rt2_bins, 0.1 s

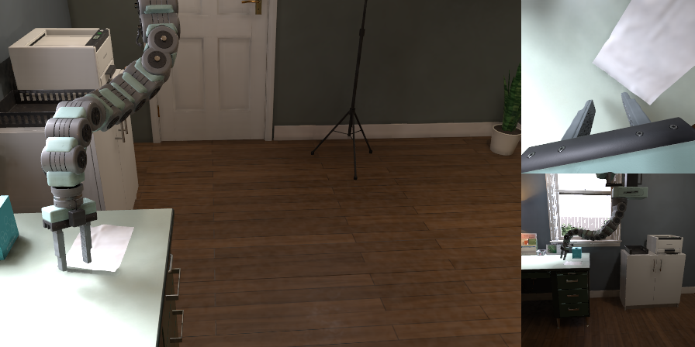R 731 -152 807, 27 1 -96, -68 71 -18, 50. Base. Camera 1656 231 1565, -87 6 -49, 5 100 2

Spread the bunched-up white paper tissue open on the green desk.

0 125 128 129 122 134 154 169 128 128 128
